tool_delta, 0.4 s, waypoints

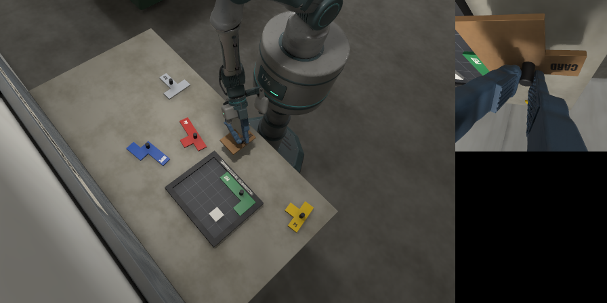R 139 1017 564, 24 78 -58, 93 -3 36, 14. Base. Camera 1103, 7 89 45, 100 -7 0

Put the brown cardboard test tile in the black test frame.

R464451498534498543487
